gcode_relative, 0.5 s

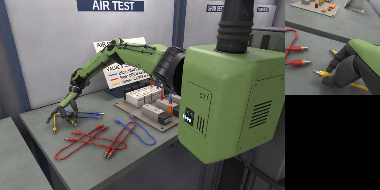R 344 -597 876, -7 36 -93, 98 20 0, 0, tips 21 31 126, 22 56 126, 6 33 91, -18 145 97. Base. Camera 409 287 1361, -42 -82 -39, -89 45 0

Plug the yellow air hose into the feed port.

G91 G1 X-1.5 Y-0.4 Z10.2 A5.8 B2.0 C-6.7 S0.0
